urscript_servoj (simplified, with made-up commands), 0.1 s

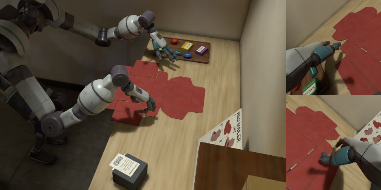R joints 75 23 -16 102 31 -105 13, 804 -219 866, -14 -3 -99, 98 17 -14, 37, tips 72 55 137, 30 143 142, 7 81 145. L joints 75 31 -16 100 39 -100 11, 806 289 865, -14 3 -99, -97 18 14, 58, tips 89 -108 107, 46 -179 117, 8 -194 121. Torso joints 331. Base. Camera 1062 -1302 1979, -15 72 -67, 97 23 2
right: servoj([1.3066, 0.3976, -0.2829, 1.7738, 0.5351, -1.8294, 0.2211])
right: rq_move(177)
right: set_thumb([0.072, 0.055, 0.137])
right: set_index([0.030, 0.143, 0.142])
right: set_middle([0.007, 0.081, 0.145])
left: servoj([1.3059, 0.5441, -0.2833, 1.7423, 0.6735, -1.7503, 0.1942])
left: rq_move(130)
left: set_thumb([0.089, -0.108, 0.107])
left: set_index([0.046, -0.179, 0.117])
left: set_middle([0.008, -0.194, 0.121])
set_torso([0.331])
set_base([0.000, 0.000, 0.0000])

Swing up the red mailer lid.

right: rq_move(131)
right: set_thumb([0.091, 0.106, 0.106])
right: set_index([0.045, 0.178, 0.118])
right: set_middle([0.008, 0.190, 0.125])
left: rq_move(129)
left: set_index([0.047, -0.180, 0.115])
left: set_middle([0.008, -0.194, 0.122])
set_base([0.000, 0.000, 0.0001])
